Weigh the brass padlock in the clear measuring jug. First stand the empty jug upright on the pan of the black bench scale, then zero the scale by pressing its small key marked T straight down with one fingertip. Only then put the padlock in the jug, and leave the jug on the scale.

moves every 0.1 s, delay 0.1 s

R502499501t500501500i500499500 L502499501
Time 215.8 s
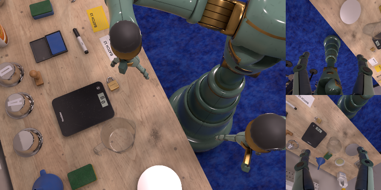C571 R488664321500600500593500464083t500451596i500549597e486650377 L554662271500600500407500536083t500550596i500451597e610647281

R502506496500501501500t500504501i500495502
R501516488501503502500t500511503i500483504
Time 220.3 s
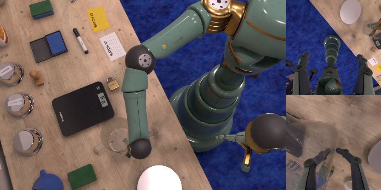C571 R486738281480597516576526440007t500491596i500509597e496670332 L554662271500600500407500536083t500550596i500451597e610647281

Rt500505500i500495500
Rt500507497i500489495
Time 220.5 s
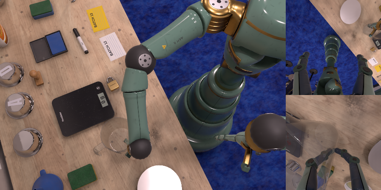C571 R486738281480597516576526440001t500494597i500506598e496670332 L554662271500600500407500536083t500550596i500451597e610647281

Rt500521485i500470475
Rt500530470i500464451
R502497501t500531464i500465444
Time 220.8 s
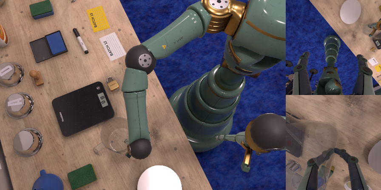C571 R486738281480597516576526440000t500496596i500504597e496670332 L554662271500600500407500536083t500550596i500451597e610647281

R502489501i500464446
R502481501t500530466
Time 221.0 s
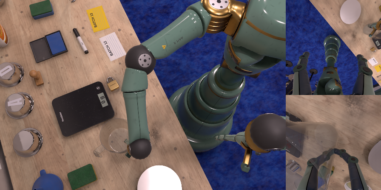C571 R486738281480597516576526440000t500496595i500504596e496670332 L554662271500600500407500536083t500550596i500451597e610647281

R502475501
R501472501t500530467e501485500
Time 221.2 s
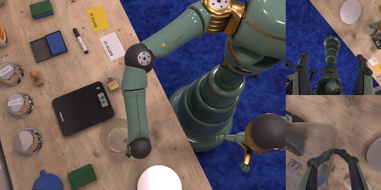C571 R486735281480597516576526440000t500497595i500504595e495668333 L554662271500600500407500536083t500550596i500451597e610647281

R501476501
R502482501
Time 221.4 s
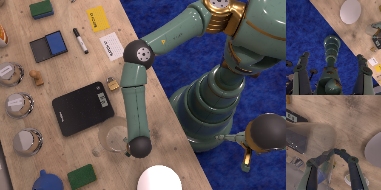C571 R486729281480597516576526440000t500496595i500504595e495664334 L554662271500600500407500536083t500550596i500451597e610647281

R502490501
hold
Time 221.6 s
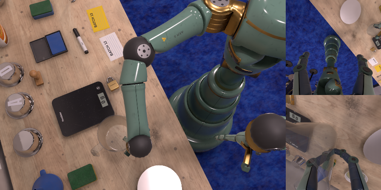C571 R486725281480597516576526440000t500496595i500504595e495662334 L554662271500600500407500536083t500550596i500451597e610647281

hold
hold
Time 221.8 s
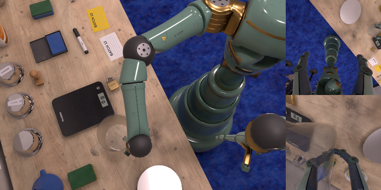C571 R486725281480597516576526440000t500496595i500504595e495662334 L554662271500600500407500536083t500550596i500451597e610647281

R493498510501495501500
R483498520501490501500
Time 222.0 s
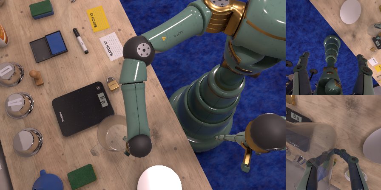C571 R486725281480597516576526440000t500496595i500504595e495662334 L554662271500600500407500536083t500550596i500451597e610647281

R475498528500486500500e483506530
R470498533500484500500e482508536
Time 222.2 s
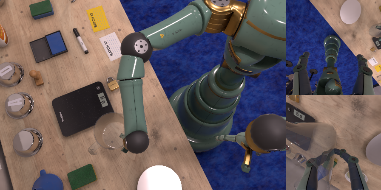C571 R482724285478596515580526446000t500496595i500504595e492661339 L554662271500600500407500536083t500550596i500451597e610647281

R467498536500483501500e485503538
R467497536500482501500
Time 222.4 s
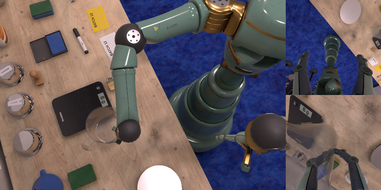C571 R475725292477597512586526456000t500496595i500504595e488663347 L554662271500600500407500536083t500550596i500451597e610647281

R467498535500482500500
R467498535500482500500
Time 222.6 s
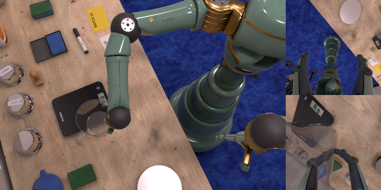C571 R468724299475597509591526468000t500496595i500504595e485663356 L554662271500600500407500536083t500550596i500451597e610647281

R467498536500482501500
R468498535500483501500
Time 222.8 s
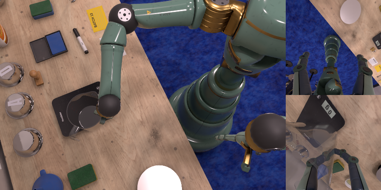C571 R460724307475597505595526480000t500496595i500504595e484665364 L554662271500600500407500536083t500550596i500451597e610647281

R473503530500485501500
R479509523501488501500
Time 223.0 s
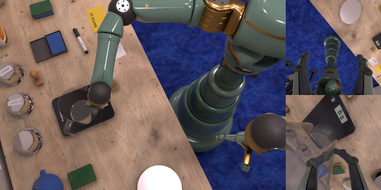C571 R453724314474597502596526492000t500497595i500504595e483666372 L554662271500600500407500536083t500550596i500451597e610647281

R489515513
R497519505500498500500
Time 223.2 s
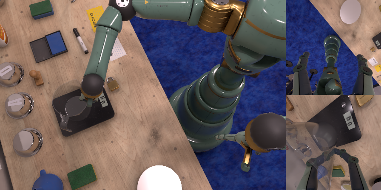C571 R447727320474596500596526503000t500497595i500504595e483669376 L554662271500600500407500536083t500550596i500451597e610647281

R501516501
R502511501t500526478i500465462
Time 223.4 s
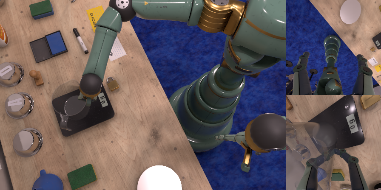C571 R446731320474597500596526503000t500497595i500504595e483669375 L554662271500600500407500536083t500550596i500451597e610647281

R502505501t500510494i500482489
Rt500499500i500501500
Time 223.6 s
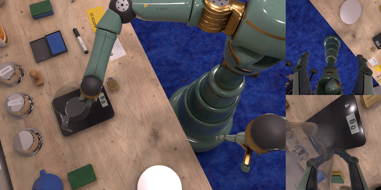C571 R446734320474597500597526503000t500497595i500504595e483670375 L554662271500600500407500536083t500550596i500451597e610647281

Rt500497500i500503500
Rt500496500i500505500
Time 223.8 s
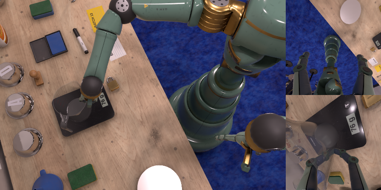C571 R446734320474597500597526503000t500494595i500504596e483670375 L554662271500600500407500536083t500550596i500451597e610647281

Rt500486500i500515500
Rt500486501
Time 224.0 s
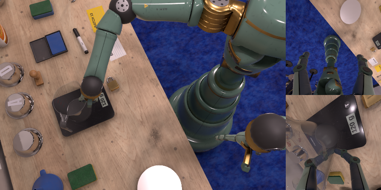C571 R446734320474597500596526503003t500492595i500507596e483670375 L554662271500600500407500536083t500550596i500451597e610647281

Rt500491501i500511501
Ri500505501
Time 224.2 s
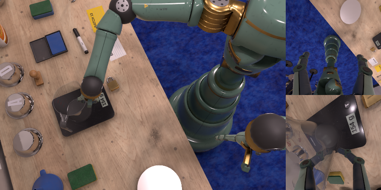C571 R446734320474597500596526503022t500483596i500515596e483670375 L554662271500600500407500536083t500550596i500451597e610647281

hold
hold
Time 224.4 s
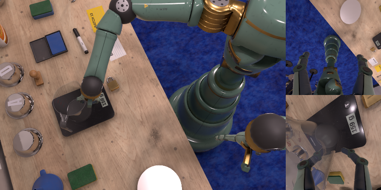C571 R446734320474597500596526503029t500480596i500520597e483670375 L554662271500600500407500536083t500550596i500451597e610647281

hold
R502486501
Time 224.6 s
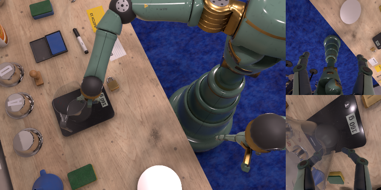C571 R446734320474597500596526503030t500480596i500520597e483670375 L554662271500600500407500536083t500550596i500451597e610647281

R502473501
R502461501t500499500
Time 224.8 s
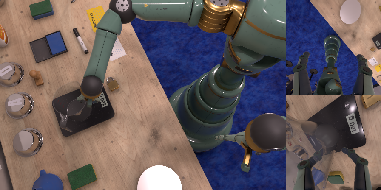C571 R446732320474597500596526503030t500480597i500520597e483669375 L554662271500600500407500536083t500550596i500451597e610647281

R505456501
R519466504500499498500
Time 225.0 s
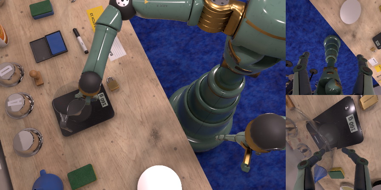C571 R446724320474597499596526503030t500480597i500520597e483668377 L554662271500600500407500536083t500550596i500451597e610647281

R532482509500498495500
R526502523500497494500
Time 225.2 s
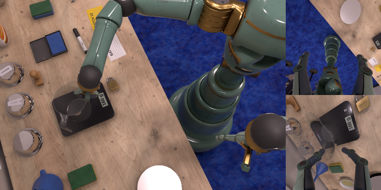C571 R450717321475597499597525504030t500479597i500520597e483667380 L554662271500600500407500536083t500550596i500451597e610647281

R512517536500497493500
R504525542501497493500
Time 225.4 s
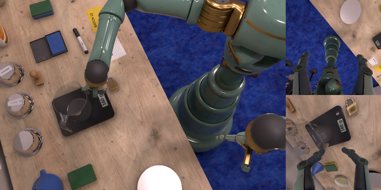C571 R456718327481598499598520507030t500479597i500520597e485671390 L554662271500600500407500536083t500550596i500451597e610647281

R501527541501497494500
R498531535500497494500
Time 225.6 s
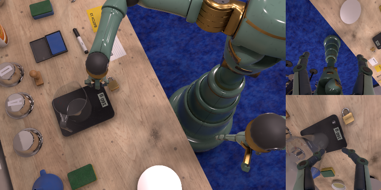C571 R456722334485599499598515508030t500479597i500520597e486673393 L554662271500600500407500536083t500550596i500451597e610647281

R495536527500497493500
R491539513501497493500
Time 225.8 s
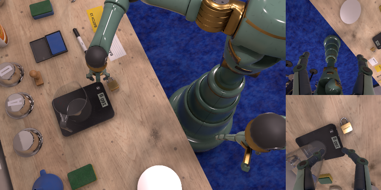C571 R455731343491600499599509511030t500479597i500520597e489675399 L554662271500600500407500536083t500550596i500451597e610647281

R488538501501497493500
R490529494
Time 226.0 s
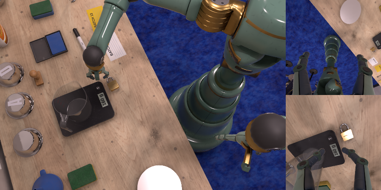C571 R454738345495600499599505513030t500479596i500520597e488675397 L554662271500600500407500536083t500550596i500451597e610647281

R493518493500499498500
R498508496
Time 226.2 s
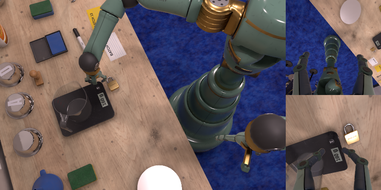C571 R451745344499600500599501514030t500479597i500520597e485674390 L554662271500600500407500536083t500550596i500451597e610647281

R501502500
R502499501
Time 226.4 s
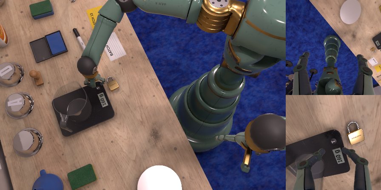C571 R450747343500600500599500515030t500479597i500520597e485674387 L554662271500600500407500536083t500550596i500451597e610647281

hold
hold
